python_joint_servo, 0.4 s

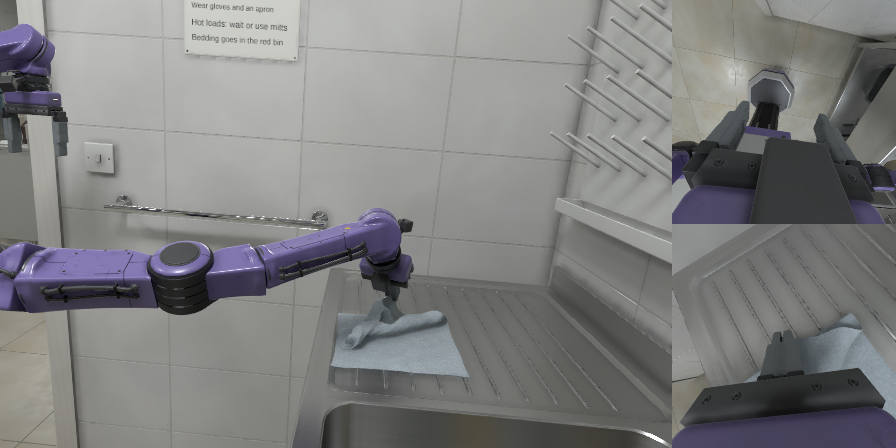R joints 153 90 46 34 74 81 -61, 374 -880 949, 59 -24 -77, -38 -93 0, 2. L joints 149 -11 65 47 28 -138 107, 416 -80 1195, 0 0 -100, 0 -100 0, 94. Torso joints 627. Camera -516 -788 1302, 97 4 -23, 6 -100 7
right.servo_j([2.677, 1.562, 0.807, 0.586, 1.288, 1.420, -1.063])
right.gripper.move(0.002)
left.servo_j([2.596, -0.190, 1.128, 0.812, 0.487, -2.414, 1.869])
left.gripper.move(0.094)
torso.move(0.627)

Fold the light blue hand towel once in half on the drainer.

right.servo_j([2.720, 1.674, 1.117, 0.767, 0.792, 1.495, -0.791])
right.gripper.move(0.000)
left.servo_j([2.597, -0.186, 1.129, 0.821, 0.480, -2.405, 1.864])
